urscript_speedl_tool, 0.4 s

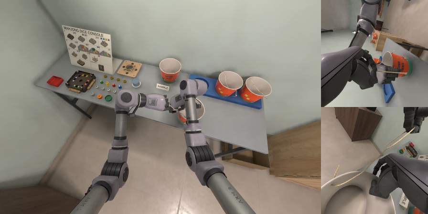R 106 687 338, 13 99 2, -98 13 -13, 5, tips 15 32 108, 22 61 110, 5 44 74, -11 40 66, -27 37 59. L 27 563 317, 47 72 52, -87 25 43, 0, tips 14 -42 109, 21 -49 110, 5 -45 62, -12 -43 56, -28 -40 51. Base. Head 0 62. Camera 1596, 0 88 47, 100 0 0

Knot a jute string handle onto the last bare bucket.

speedl(in_tool([0.000, 0.000, 0.000, 0.00, 0.00, 0.00]), a=5) # right
rq_move(255) # right
set_thumb([0.000, 0.006, 0.000]) # right
set_index([-0.002, -0.021, 0.000]) # right
set_middle([0.000, 0.000, 0.000]) # right
set_ring([0.000, 0.000, 0.000]) # right
set_little([0.000, 0.000, 0.000]) # right
speedl(in_tool([0.000, 0.000, 0.000, 0.00, 0.00, 0.00]), a=5) # left
rq_move(255) # left
set_thumb([0.000, 0.000, 0.000]) # left
set_index([0.000, 0.000, 0.000]) # left
set_middle([0.000, 0.000, 0.000]) # left
set_ring([0.000, 0.000, 0.000]) # left
set_little([0.000, 0.000, 0.000]) # left
set_base([0.000, 0.000, 0.000])
set_head([0.00, 0.00])
